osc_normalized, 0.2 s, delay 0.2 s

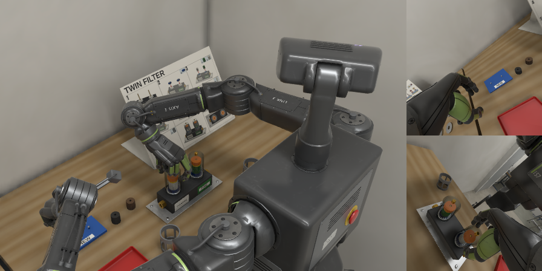R 461 -32 954, 0 1 -100, -92 -39 0, 57, tips 15 11 125, 23 83 125, 7 83 125, -10 40 65, -22 39 59. L 443 317 1024, 0 0 -100, -100 1 0, 35, tips 15 -22 124, 24 -72 125, 7 -72 126, -10 -40 66, -21 -39 60. Base. Camera -261 610 1862, 53 -57 -62, -73 -69 1

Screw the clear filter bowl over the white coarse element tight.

[-0.001, -0.004, 0.003, -0.004, -0.005, 0.623, -0.19, 0.000, 0.000, 0.000, 0.000, 0.000, 0.000, 0.000, 0.000, 0.000, 0.000, 0.000, 0.000, 0.000, 0.000, 0.000, 0.000, 0.000, 0.000, 0.000, 0.000, 0.000, 0.26, 0.000, 0.000, 0.000, 0.000, 0.000, 0.000, 0.000, 0.000, 0.000, 0.000, 0.000, 0.000, 0.000, 0.000, 0.000, 0.000, 0.000, 0.000]
